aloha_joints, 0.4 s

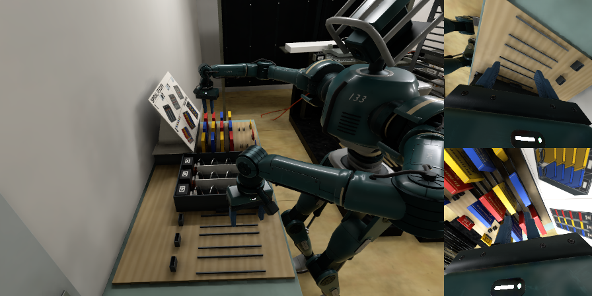R joints 85 69 -79 71 -94 96 -57, 477 -522 172, -1 0 -100, 86 -51 -1, 27. L joints 98 42 -102 95 -84 79 144, 497 186 148, 3 -6 -100, 100 4 3, 72. Torso joints 426. Base. Camera 640 605 678, -16 -82 -55, -97 22 -5
[1.716, 0.730, -1.788, 1.657, -1.459, 1.380, 2.516, 0.66, 1.478, 1.203, -1.371, 1.242, -1.639, 1.675, -1.003, 0.24, 0.426, 0.000, 0.000, 0.000]

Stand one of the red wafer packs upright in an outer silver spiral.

[1.716, 0.730, -1.788, 1.657, -1.459, 1.381, 2.516, 0.65, 1.496, 1.111, -1.372, 0.823, -1.699, 1.650, -1.618, 0.28, 0.426, 0.000, 0.000, 0.000]
